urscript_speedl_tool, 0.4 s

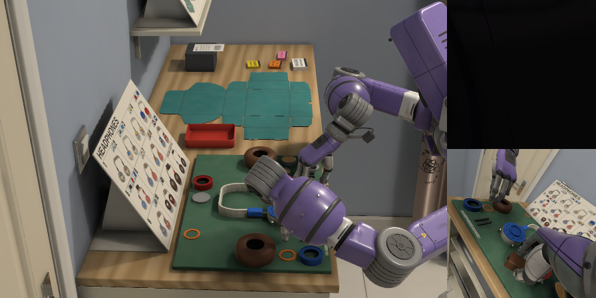R 205 932 1474, -4 100 -2, -94 -5 -33, 20, tips 15 29 124, 24 63 125, 7 64 125, -10 42 56. L 124 909 1254, 0 100 0, -45 0 -89, 31, tips 15 -24 124, 24 -70 125, 6 -70 125, -10 -41 66. Base. Camera 988, -1 48 87, 100 3 0

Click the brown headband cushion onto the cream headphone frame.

speedl(in_tool([-0.024, 0.076, -0.042, 0.00, -0.01, 0.15]), a=5) # right
rq_move(241) # right
set_thumb([0.000, 0.000, 0.000]) # right
set_index([0.000, 0.000, 0.000]) # right
set_middle([0.000, 0.000, 0.000]) # right
set_ring([0.000, 0.000, 0.000]) # right
speedl(in_tool([0.000, 0.000, 0.000, 0.00, 0.00, 0.00]), a=5) # left
rq_move(173) # left
set_thumb([0.000, 0.000, 0.000]) # left
set_index([0.000, 0.000, 0.000]) # left
set_middle([0.000, 0.000, 0.000]) # left
set_ring([0.000, 0.000, 0.000]) # left
set_base([0.000, 0.000, 0.000])
